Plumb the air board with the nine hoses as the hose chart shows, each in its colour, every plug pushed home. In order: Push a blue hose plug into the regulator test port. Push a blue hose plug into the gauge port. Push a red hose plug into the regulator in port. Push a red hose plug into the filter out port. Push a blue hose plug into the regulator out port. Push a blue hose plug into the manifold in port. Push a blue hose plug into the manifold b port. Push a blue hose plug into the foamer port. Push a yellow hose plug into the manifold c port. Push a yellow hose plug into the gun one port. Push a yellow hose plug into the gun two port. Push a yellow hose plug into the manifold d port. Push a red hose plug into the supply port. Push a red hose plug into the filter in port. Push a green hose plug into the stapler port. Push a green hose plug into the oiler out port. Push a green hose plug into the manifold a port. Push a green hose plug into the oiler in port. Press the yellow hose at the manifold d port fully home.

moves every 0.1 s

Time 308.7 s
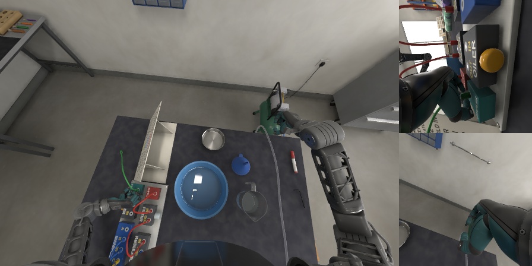C568 R588641315484599505526500597012t517528607i517566607m507544574r490541566e619623208 L414698248537553576410500544011t518472607i517434608m506457574r490460567e409622159 E500569

L486488483498504501500
L477488485495508503500
L467490493491516506500
L461494501487522509500
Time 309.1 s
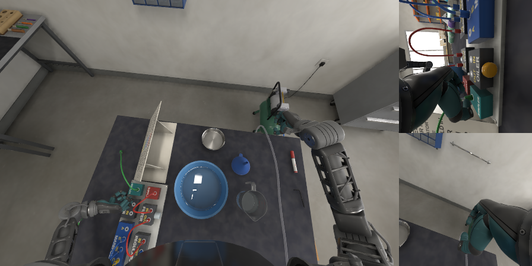C568 R588641315484599504526500597012t517528607i517566607m507544574r490541566e619623209 L404694243545562564419499558011t518472607i517434608m506457574r490460566e400617160 E500569

L459497509486526511500r500500501
L463500513486527513500e451492548
L467501516487527514500
L471501520489527515500
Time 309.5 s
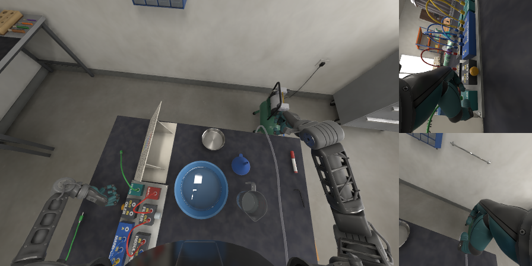C568 R588641315484599504526500597012t517528607i517566607m507544574r490541566e619623208 L390695247551580533446500584011t518472607i517434608m506457574r490460566e380614178 E500569

L472500523491527516500
L474500526493527517500e470484555
L477500528495528516500e478486553
L479501531496528516500e486490552
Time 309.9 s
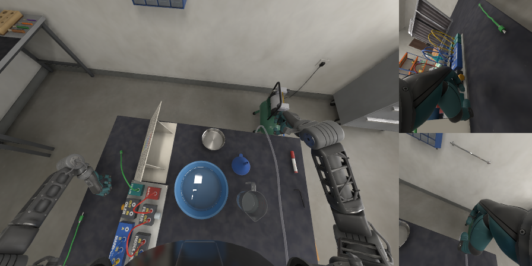C568 R588641315484599504526500597012t517528607i517566607m507544574r490541566e619623208 L379695257538592507482500598011t518472607i517434608m506457574r490460566e369608200 E500569

L483501533498528515500e494497547
L486501535500529515500e500502541
L491500539501530514500e504503538
L495499542502530512500e508506536
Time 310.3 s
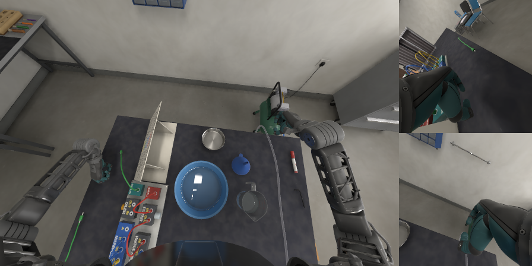C568 R588641315484599504526500597012t517528607i517566607m507544574r490541566e619623209 L373695272519598495524500597011t518472607i517434608m506457574r490460566e368608218 E500569

L499500545503530509500
L503503546503530505500
L506506546502530503500
L508507546501529501500
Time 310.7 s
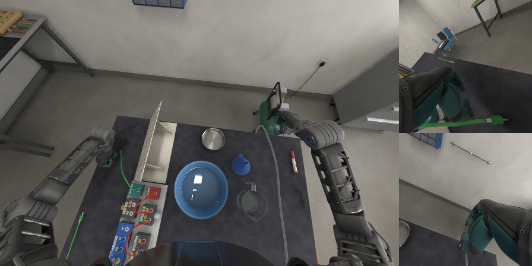C568 R588641315484599504526500597012t517528607i517566607m507544574r490541566e619623208 L374697291510599492561500579011t518472607i517434608m506457574r490460566e374612231 E500569

L509507540500525500500
L507507532500520500500e511501524
L505509520501514500500e506499516
L503509512501508500500
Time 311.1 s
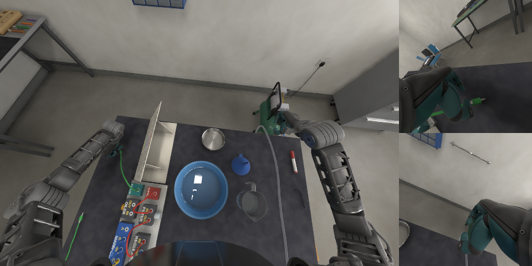C568 R588641315484599505526500597012t517528607i517566607m507544574r490541566e619623208 L376699302507599490579500561011t518472607i517434608m506457574r490460566e379613241 E500569

L502507504
L501503501500501500500
hold
L500500500
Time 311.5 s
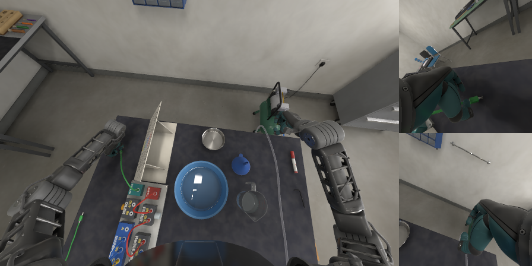C568 R588641315484599505526500597012t517528607i517566607m507544574r490541566e619623208 L376701303507599490581500559011t518472607i517434608m506457574r490460566e380614242 E500569

L501501500
L501505499499500499500
L502510498498500498500
L502515498496499496500
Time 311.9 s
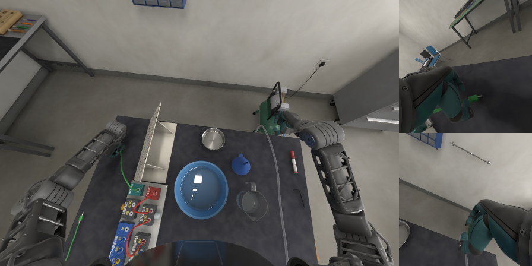C568 R588641315484599505526500597012t517528607i517566607m507544574r490541566e619623208 L377703302509599488580500559011t518472607i517434608m506457574r490460566e381615243 E500569

L503517499495499496500
L501516500496500497500
L500514500
L499511500
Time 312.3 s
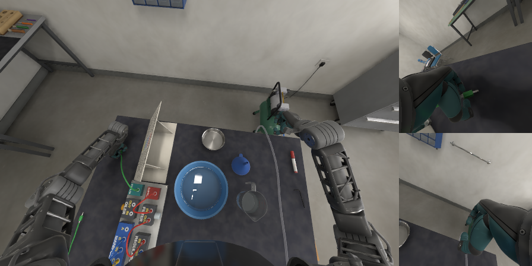C568 R588641315484599505526500597012t517528607i517566607m507544574r490541566e619623208 L377710302513598483580500560011t518472607i517434608m506457574r490460566e386617246 E500569

L499507501
hold
L500501500
hold
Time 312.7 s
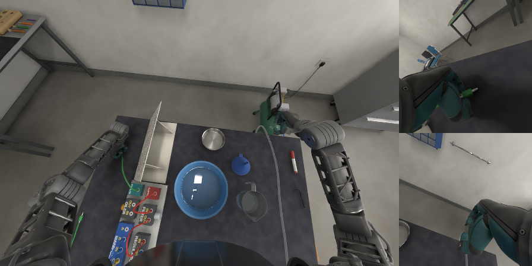C568 R588641315484599505526500597012t517528607i517566607m507544574r490541566e619623208 L377711302513598483580500560011t518472607i517434608m506457574r490460566e387618247 E500569

hold
hold
L499498502
L498497503
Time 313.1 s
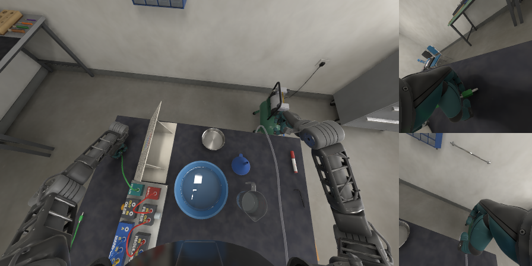C568 R588641315484599504526500597012t517528607i517566607m507544574r490541566e619623208 L377711302513598483580500560011t518472607i517434608m506457574r490460566e387618247 E500569

L498498505
L499500504
L500501503
L499501501
